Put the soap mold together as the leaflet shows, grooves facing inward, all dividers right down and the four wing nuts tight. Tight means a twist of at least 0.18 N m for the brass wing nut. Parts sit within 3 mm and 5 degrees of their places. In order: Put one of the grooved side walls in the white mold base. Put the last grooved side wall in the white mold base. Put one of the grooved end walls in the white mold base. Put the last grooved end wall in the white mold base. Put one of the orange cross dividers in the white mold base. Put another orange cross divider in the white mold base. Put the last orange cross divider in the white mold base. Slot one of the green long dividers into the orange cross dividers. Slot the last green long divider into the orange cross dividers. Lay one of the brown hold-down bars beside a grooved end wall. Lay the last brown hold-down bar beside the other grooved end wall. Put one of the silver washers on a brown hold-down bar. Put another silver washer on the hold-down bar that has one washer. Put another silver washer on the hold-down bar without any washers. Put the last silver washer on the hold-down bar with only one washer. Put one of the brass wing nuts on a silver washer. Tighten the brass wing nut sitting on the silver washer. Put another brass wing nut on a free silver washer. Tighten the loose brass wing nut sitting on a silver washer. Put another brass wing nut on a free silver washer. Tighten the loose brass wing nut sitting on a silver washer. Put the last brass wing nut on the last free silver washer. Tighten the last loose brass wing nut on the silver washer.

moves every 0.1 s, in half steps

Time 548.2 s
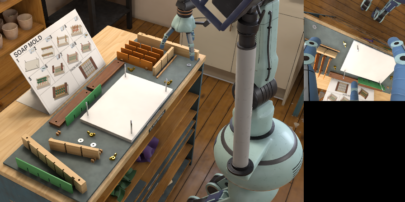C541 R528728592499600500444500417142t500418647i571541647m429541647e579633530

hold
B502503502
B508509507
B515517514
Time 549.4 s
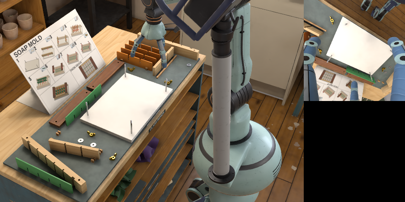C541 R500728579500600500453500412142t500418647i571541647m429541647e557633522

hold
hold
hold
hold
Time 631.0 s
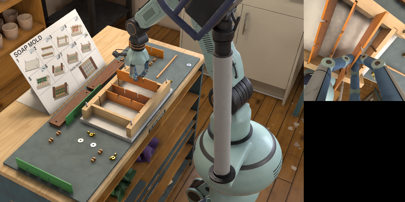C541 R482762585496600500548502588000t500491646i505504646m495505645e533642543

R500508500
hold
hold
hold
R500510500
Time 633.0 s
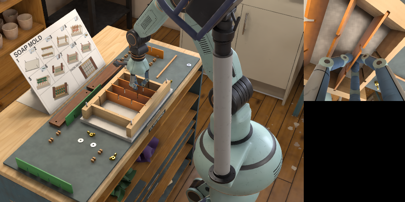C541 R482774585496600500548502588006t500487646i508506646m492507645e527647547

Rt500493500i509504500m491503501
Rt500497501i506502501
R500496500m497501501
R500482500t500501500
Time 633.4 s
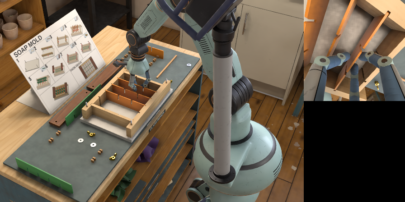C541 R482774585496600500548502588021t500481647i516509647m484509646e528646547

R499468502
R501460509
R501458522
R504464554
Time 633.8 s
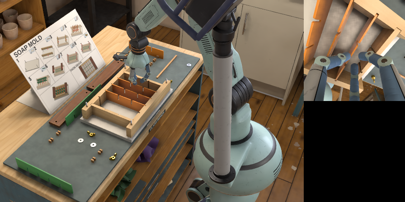C541 R482766587496600500548502588021t500482646i516509647m484509647e531644545

R506470587
R508480609501500498500
R510488616
R509494618
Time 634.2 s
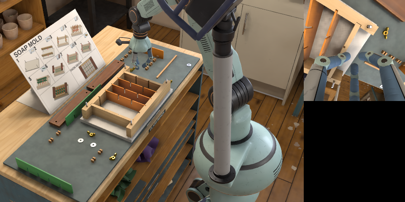C541 R484761606497600500548502588021t500482646i516509647m484509647e530648554

R509498618
R509502620503498499500
R509504620
R509508618503500499500
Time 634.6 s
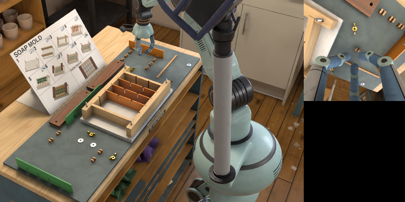C541 R487760635498600500547501588021t500482646i516509647m484509647e528659570

R509512618
R509516618503500499500
R510522611
R507526587
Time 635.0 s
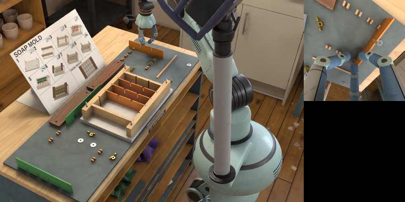C541 R489763658499600500547501588021t500482646i516509647m484509647e527677586

R504526561
R501520532
R500514511
R497506501
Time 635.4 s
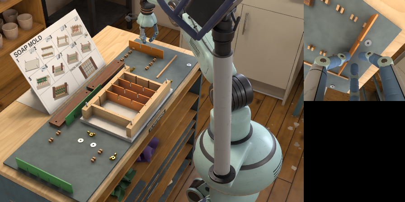C541 R490768669499600500547500588021t500482646i516509647m484509647e527687592

hold
hold
R500500500
R500502500
R500512500
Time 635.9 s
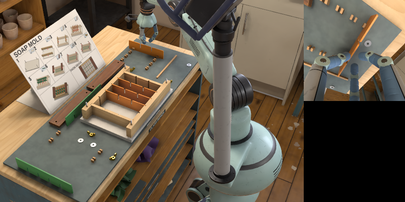C541 R490768669498600501547500588021t500482646i516509647m484509647e527687592

R500526500
R500534500
R500534500
R501530498
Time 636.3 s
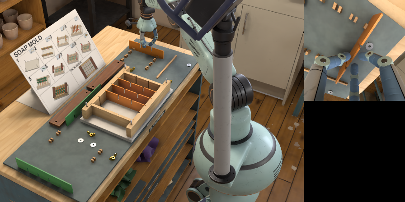C541 R490775669498600501547500588021t500482646i516509647m484509647e527690593

R500522500
R500510500
hold
hold
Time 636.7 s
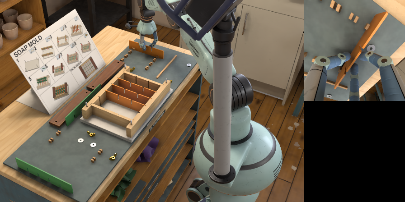C541 R490778669498600501547500588021t500482646i516509647m484509647e526691593

Rt500505500i495497500m504497500
hold
Rt500505500i495497500m505497500
Rt500505500i495497500m505497500
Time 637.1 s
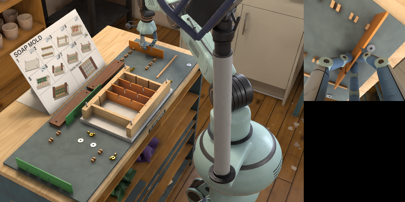C541 R490778669498600501547500588010t500487647i511506647m488507647e526691593

Rt500505500i495497500m505497500
Rt500499500i497498500m505497500
Rt500499499i500499499m506496499
R500494500t500506497i493496496m506496496
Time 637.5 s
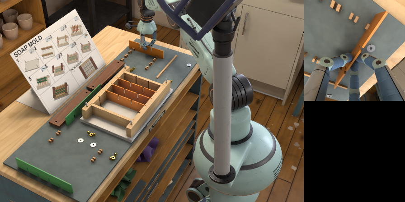C541 R490777669498600501547500588005t500487647i509505647m493504648e526691593

R500484500t500517492i482489488m517490488
R500472500t500525486i473484478m526485478
R500468500t500526484i471482475m528482474
R500478500i472482475
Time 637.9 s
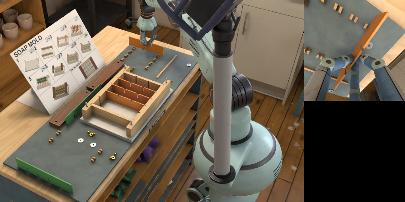C541 R490772669498600501547500588000t500491646i505504646m495504646e527688593

R500492500m527483475
hold
hold
R499484491
R495466477
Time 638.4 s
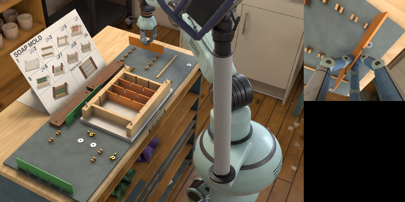C541 R490770668498600501547500588000t500491646i505504645m495504646e527687592

R488454445
R482450413
R479452391
R478460382
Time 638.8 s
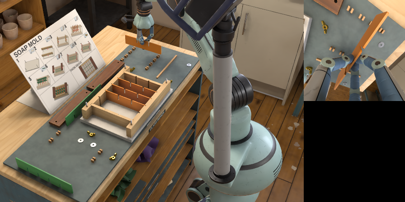C541 R486760651498600502547499588000t500491646i505504645m495504646e527669579

R476468381
R475474379
R475478377497500501500
R475480377
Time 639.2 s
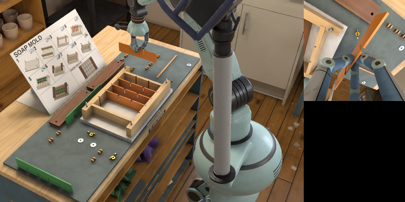C541 R481755628498600502547499588000t500491646i505504645m495504646e528653562

R475484377
R474488376
R474490376496500501500
R475494377
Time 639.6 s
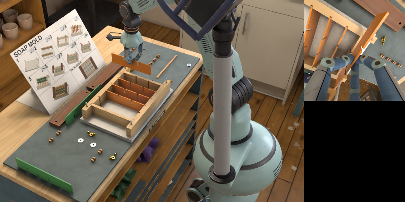C541 R475752598497600501547500588000t500491646i505504645m495504646e531645547

R475498377
R474502376
R474506376497500501500
R475514379
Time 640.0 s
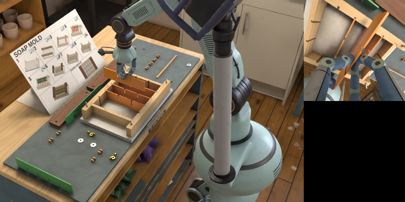C541 R469752571497600500547501588000t500491646i505504645m495504646e533640536

R480522400
R484528424497500501500
R489526454
R493522476
